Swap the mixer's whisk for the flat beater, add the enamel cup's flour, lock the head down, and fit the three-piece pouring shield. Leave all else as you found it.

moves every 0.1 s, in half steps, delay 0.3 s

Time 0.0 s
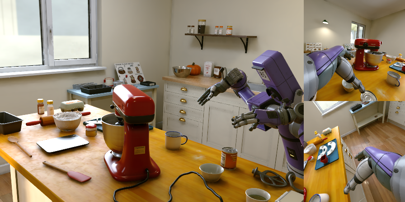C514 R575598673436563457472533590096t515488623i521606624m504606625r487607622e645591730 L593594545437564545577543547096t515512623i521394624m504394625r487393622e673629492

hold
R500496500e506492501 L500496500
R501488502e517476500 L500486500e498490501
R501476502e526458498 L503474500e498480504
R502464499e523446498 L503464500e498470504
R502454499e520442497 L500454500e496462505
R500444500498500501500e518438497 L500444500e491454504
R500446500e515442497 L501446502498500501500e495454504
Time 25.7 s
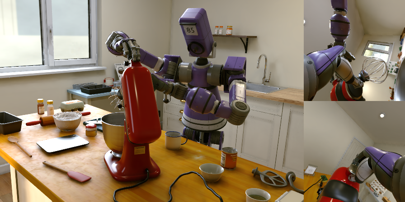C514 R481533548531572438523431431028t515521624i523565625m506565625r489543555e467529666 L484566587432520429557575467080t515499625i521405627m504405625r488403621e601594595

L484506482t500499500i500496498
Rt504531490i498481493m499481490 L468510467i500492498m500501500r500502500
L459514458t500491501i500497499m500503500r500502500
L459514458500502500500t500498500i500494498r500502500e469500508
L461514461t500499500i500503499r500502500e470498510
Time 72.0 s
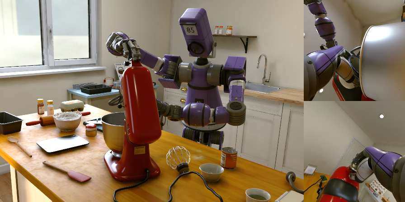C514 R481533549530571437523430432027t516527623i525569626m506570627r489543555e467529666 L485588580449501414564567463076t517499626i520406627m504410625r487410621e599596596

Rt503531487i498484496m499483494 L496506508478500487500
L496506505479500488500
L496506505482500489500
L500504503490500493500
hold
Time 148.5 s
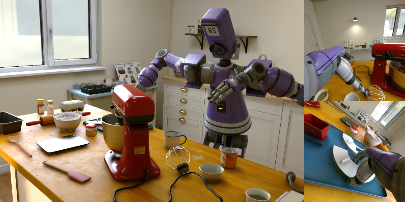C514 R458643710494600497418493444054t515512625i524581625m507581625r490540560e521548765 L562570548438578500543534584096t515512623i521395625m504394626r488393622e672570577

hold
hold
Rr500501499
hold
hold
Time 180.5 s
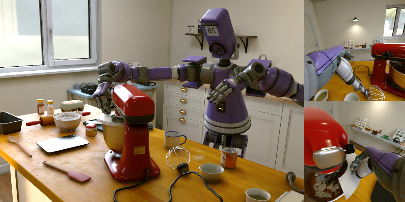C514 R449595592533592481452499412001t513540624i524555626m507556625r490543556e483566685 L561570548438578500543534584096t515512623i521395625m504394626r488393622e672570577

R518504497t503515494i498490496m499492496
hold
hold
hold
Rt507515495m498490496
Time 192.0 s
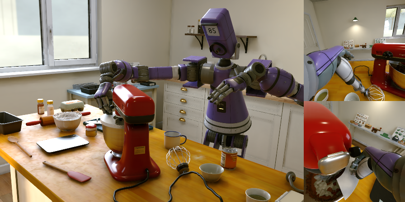C514 R451596591531594486451503413002t514538624i524554625m506555625r490544556e484565683 L562569548438578500543534584096t515512623i521395625m504394626r488393622e672570577

Rt500495500i500506500m500506500r500499502
Rt501495500i500506500m500507500r500498505
Rm500506500r500499505
Rm500505501r500499505
Rr500499505
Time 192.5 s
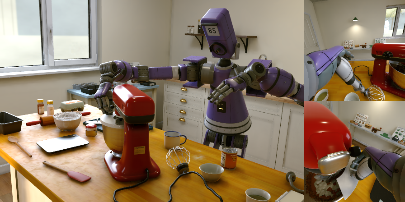C514 R451596591531594486451503413011t514533624i524559625m506560624r490543557e484565683 L562570548438578500543534584096t515512623i521395625m504394626r488393622e672570577

hold
Rm500502501r500499503
hold
Rt500500501m500501502
hold
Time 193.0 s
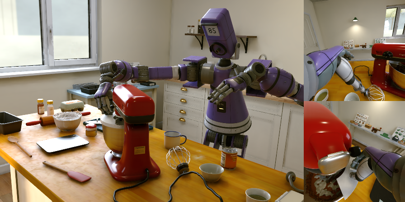C514 R451596591531594486451503413017t515531624i524562625m506564625r490541565e484565683 L562570548438578500543534584096t515512623i521395625m504394626r488393622e672570577

R500500500t500499500i500501500
R497496502t500499500
R492490509t500498500i500502500m500503500
R482486536503506508500m500502500
R475486571507514517500i500502500m500501499
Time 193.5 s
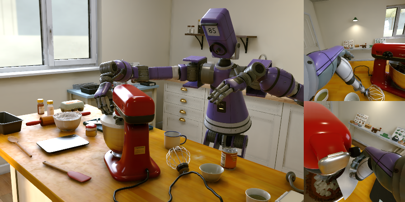C514 R451596592531594486451503413018t515530624i524563625m506564626r490540566e484565683 L562570548438578500543534584096t515512623i521395625m504394626r488393622e672570577

R483500592506514518500
R493518602503512515500t500498500i500501500
R500532602504508512500
R502532598504508509500t500498500i500502500m500501500
R503534595503506508500i500501500
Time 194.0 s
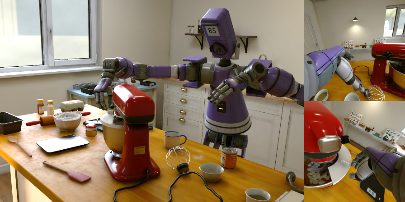C514 R446594607519597487443501418022t515529624i524566625m506566625r490540566e482564695 L562569548437578500543534584096t515512623i521395625m504394626r488393622e672570577

R501536599500506507500t501498500i500501500m500502500
R501536599500506507500i500501500
R500536597502504506500m500502500
R498538598502504506500t500499500i500501500
R495538598499504506500t500498500i500502500m500502500
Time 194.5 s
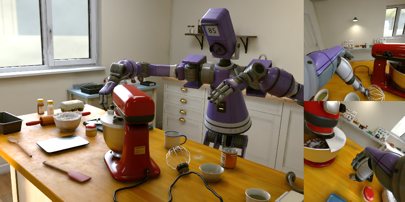C514 R446603633510599488438496422026t515526624i524567625m506567625r490540566e486564724 L562570548437578500543534584096t515512623i521395625m504394626r488393622e672570577

R495538598499504506500m500501500e545482568
R492536598500504507500i500502500m500501500
R491536596500506507500t500499500
R488538596499504506500
R487540597499504506500
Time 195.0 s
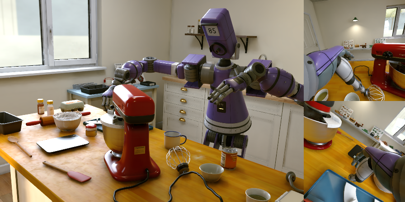C514 R444613659503599488435492424031t515524624i524570625m506570625r490540566e496558745 L562570548437578501543534584096t515512623i521395625m504394626r488393622e672570577

R485542598500504507500
R484544593500504510500e533508531
R482548590498504511500
R487548570498504511500
R492544543500502510500
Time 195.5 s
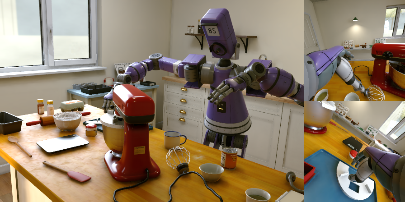C514 R441624684495599487433488427032t515523624i524570625m506570625r490540566e507554757 L562570548437578500543534584096t515512623i521395625m504394626r488393622e672570577

R495526521500500507500
R498510507
hold
hold
hold
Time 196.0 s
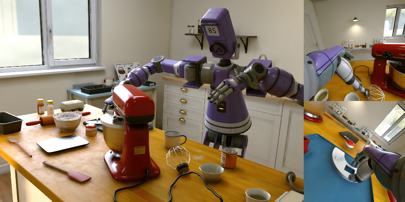C514 R437633698487598486433481428032t515523624i524570625m506570625r490540566e513559762 L562570548438578500543534584096t515512623i521395625m504394626r488393622e672570577

hold
hold
hold
hold
hold
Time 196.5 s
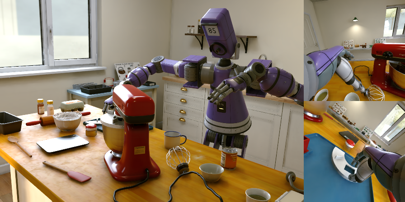C514 R437633698487598486433481428032t515523624i524570625m506570625r490540566e513559762 L562570548438578500543534584096t515512623i521395625m504394626r488393622e672570577

hold
R500502500
R499512498502500499500
R497524500i500499500
R497530500502500499500
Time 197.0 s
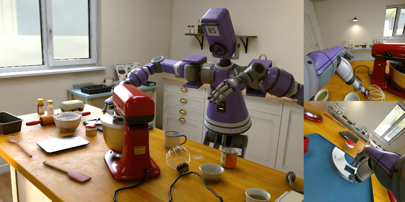C514 R437633698487598486433481428032t515523624i524570625m506570625r490540566e513559762 L562570548438578500543534584096t515512623i521395625m504394626r488393622e672570577

R497530500503502498500t500501500
R499526498
R498520501m500499500
R500516500
R501514502
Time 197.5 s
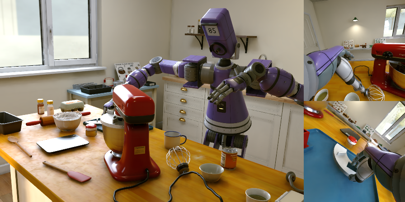C514 R437640697488599488432484428031t515524624i524570625m506570625r490540566e510560759 L562570548438578500543534584096t515512623i521395625m504394626r488393622e672570577

R500508500
hold
hold
hold
Rt500505500i500495500m500495500
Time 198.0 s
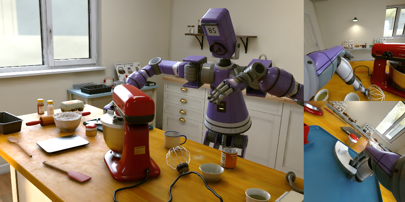C514 R437643697488599488432484429030t515524624i524570625m506569625r490540566e509561758 L562569548437578500543534584096t515512623i521395625m504394626r488393622e672569577

hold
Rt500505500i500495500m500495500
Rt500505500i500495500m500495500
Ri500495500m500495500
Rt500499500i500494500m500499500
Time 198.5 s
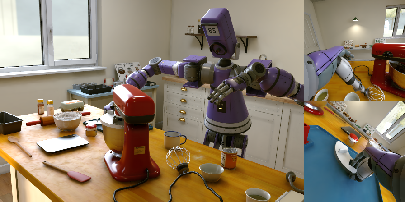C514 R437643698488599489432484429022t515528624i524565625m506565625r490540566e509561758 L562570548438578500543534584096t515512623i521395625m504394626r488393622e672570577

Rt500507498i499497499m500496498
Rt501515495i498494497m500493496r500500497
Rt502522493i498492497m499491496
Ri499491497r500500497
Rm499490496r500500497
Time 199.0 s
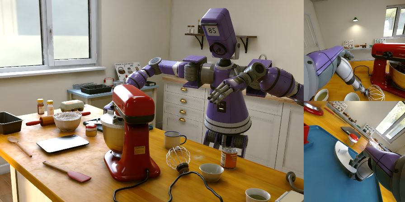C514 R437643697488599489432484429018t515529625i524562626m506562625r490540566e509561758 L562570548438578500543534584096t515512623i521395625m504394626r488393622e672570577

Ri499490497
Rr500500497
hold
Rr500501497
hold
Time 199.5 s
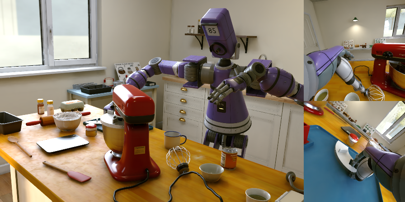C514 R437643697488599489432484429016t515530624i524562625m506562625r490540561e509561758 L562570548438578500543534584096t515512623i521395625m504394626r488393622e672570577

hold
Rm500491496r500501498
hold
hold
R499490498498498501500e502498503 L501488502498500501500e494508502
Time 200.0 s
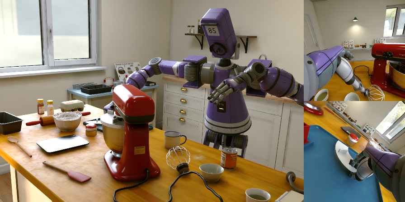C514 R437643697488599489432484429016t515530624i524562625m506562625r490541557e509561758 L562570548438578500543534584096t515512623i521395625m504394626r488393622e672570577

R499470498e502482506 L502464503e485510506
R498452497497500502500e500462510 L502444506497500502500e477502512
R499448498e496452508 L502444503e474494519
R500452500e495448506 L500452500e472492523
R501466502e490452503 L498474497502500499500e475494526
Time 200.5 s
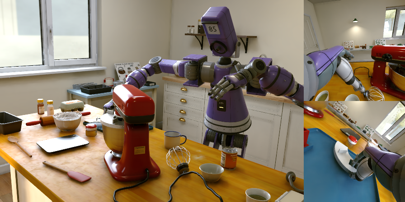C514 R437639697488598487433482428016t515530624i524562625m506562625r490542556e509560759 L562564548437577500543536583096t515512623i521395625m504394625r488393622e671571578

R502490503503500498500e488466497 L495502494503500498500e475510523
R502504503e491484494 L495514494503500498500e480520513
L498516497e487518502
hold
R500494500500500500500
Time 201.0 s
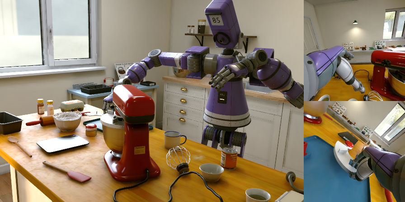C514 R437630697488599488432483428016t515530624i524562625m506562625r490542556e507548760 L562556548437578500543535583096t515512623i521395625m504394626r488393622e664570584

hold
hold
hold
R500498500
hold
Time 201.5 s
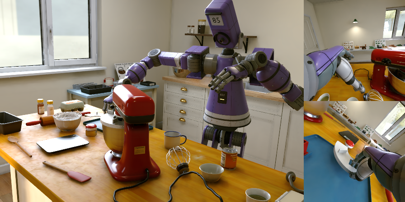C514 R437631697489599488432484428016t515530624i524562625m506562625r490542556e507547760 L562557548437578501543534583096t515512623i521395625m504394626r488393622e663572584

hold
hold
hold
hold
hold
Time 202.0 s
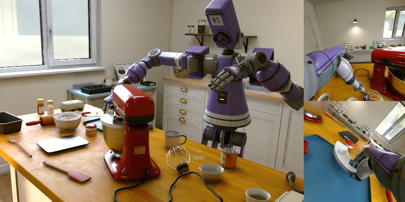C514 R437631697489599488432484428016t515530624i524562625m506562625r490542556e507548760 L562557548437578501543534583096t515512623i521395625m504394626r488393622e663572584

hold
hold
hold
hold
hold
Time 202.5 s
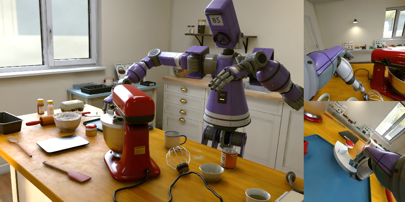C514 R437631697489599488432484428016t515530624i524562625m506562625r490542556e507548760 L562557548437578500543534583096t515512623i521395625m504394626r488393622e663572584

hold
hold
hold
hold
hold
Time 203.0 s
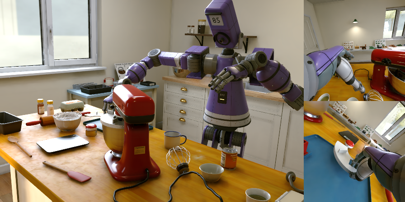C514 R437631697489599488432484428016t515530624i524562625m506562625r490542556e507548760 L562557548437578500543534583096t515512623i521395625m504394626r488393622e663572584

hold
hold
hold
hold
hold
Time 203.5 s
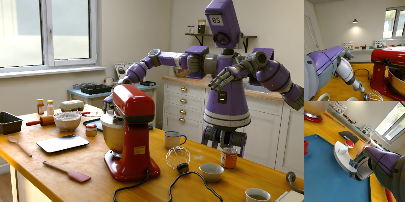C514 R437631697489599488432484428016t515530624i524562625m506562625r490542556e507548760 L562557548437578500543534583096t515512623i521395625m504394626r488393622e663572584

hold
hold
hold
hold
hold
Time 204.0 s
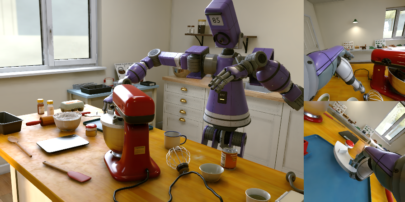C514 R437631697489599488432484428016t515530624i524562625m506562625r490542556e507548760 L562557548437578500543534583096t515512623i521395625m504394626r488393622e663572584

hold
hold
hold
hold
hold
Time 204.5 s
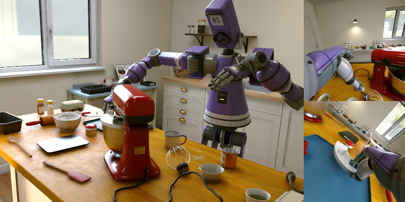C514 R437631697489599488432484428016t515530624i524562625m506562625r490542556e507548760 L562557548437578500543534583096t515512623i521395625m504394626r488393622e663572584

hold
hold
Re504508505
Re510516510
Re510522510
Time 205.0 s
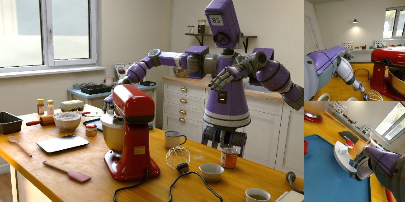C514 R437631697489599488432484428016t515530624i524562625m506562625r490542556e507548760 L562557548437578500543534583096t515512623i521395625m504394626r488393622e663572584

Re509524508
Re514526512
Re513526510
Re510526507
hold
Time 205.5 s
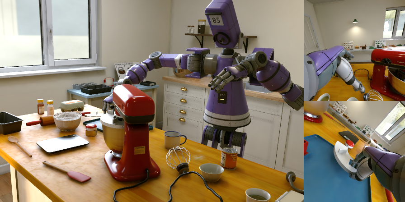C514 R437631697489599488432484428016t515530624i524562625m506562625r490542556e508552761 L562557548437578500543535583096t515512623i521395625m504394626r488393622e663572584

hold
hold
hold
R503496500
R506490498
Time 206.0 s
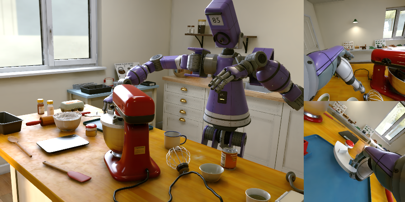C514 R437631697489599488432484428016t515530624i524562625m506562625r490542556e510556763 L562557548437578500543534583096t515512623i521395625m504394626r488393622e663572584

R511482494
R517476490e514500512
R523468483
R529460476499498498500
R535452467
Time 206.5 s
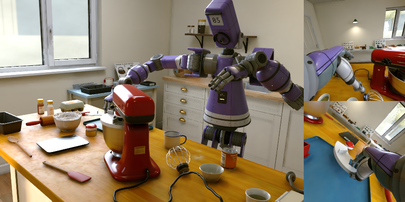C514 R439628697489599488432484428016t515530624i524562625m506562625r490542556e511556764 L562557548437578500543534583096t515512623i521395625m504394626r488393622e663572584

R539450459500496500500
R543448451500496500500
R544448445499496498500e501504502
R546450441497496500500e495504496
R546450438498496501500e488500491
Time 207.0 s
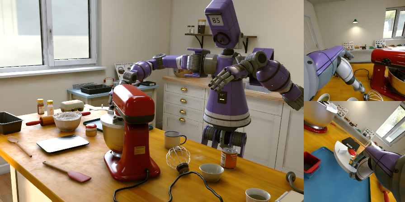C514 R447617689489599488434484427016t515530624i524562625m506562625r490542556e515554767 L562557548437578500543534583096t515512623i521395625m504394626r488393622e663572584

R546456438500496500500e483502483
R547458436500496500500
R548460434500496500500
R547458433
R547466433500498500500
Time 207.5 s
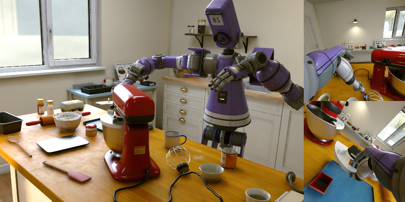C514 R460604673490599487436484425016t515530624i524562625m506562625r490542556e513555765 L562557548437578501543534583096t515512623i521395625m504394626r488393622e663572584

R548468430t503520494i498490496m499491497r500501500
R551470428
R551474428
R548480427
R547482426498502501500
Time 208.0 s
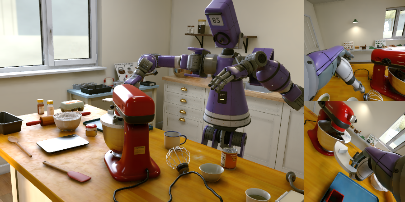C514 R473595655490599487437483424016t515531624i524562625m506562626r490543556e504552756 L562557548437578500543534583096t515512623i521395625m504394626r488393622e663572584

R549486424498504501500
R547490426498506501500e464474407
R546494424498510501500
R543496421500512503500
R542506419500516503500
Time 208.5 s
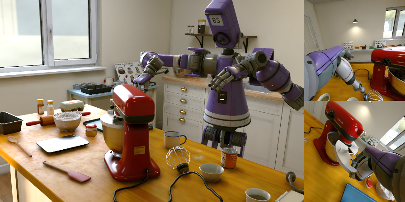C514 R486590635489599487436483425016t516531624i524562625m506562626r490543556e492548737 L562557548437578500543534583096t515512623i521395625m504394626r488393622e663572584

R538506417500520503500
R535508417498524501500
R529510419497528502500e514488370
R521512427498532504500
R514512435498532504500
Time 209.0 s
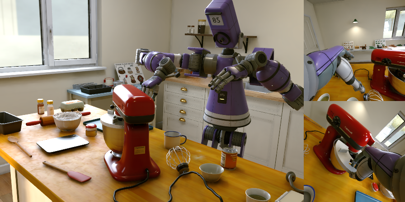C514 R497590614486598488426482435016t516531624i524562625m506562626r490543556e487542707 L562557548437578500543534583096t515512623i521395625m504394626r488393622e663572584

R508510447498530504500
R503508453498528504500
R500504463498526501500t501519494m500491496 L500500500
R497502470498522501500
R498502477500516503500
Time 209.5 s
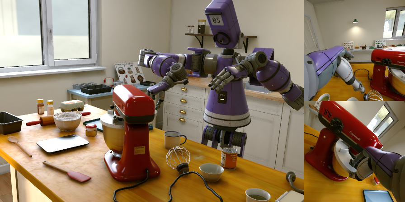C514 R501594597480598492411479459016t516531624i524562625m506562626r490543556e493541678 L562557548437578500543534583096t515512623i521395625m504394626r488393622e663572584

R498502484500512503500
R499500488498508501500
R498500494498506501500
hold
R500498500
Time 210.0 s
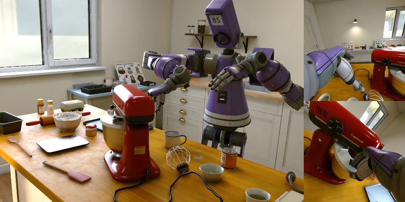C514 R500594591478597495406478474016t515531624i524562625m506562626r490543556e498543666 L562557548437578500543534583096t515512623i521395625m504394626r488393622e663572584

hold
hold
R500500500
hold
hold
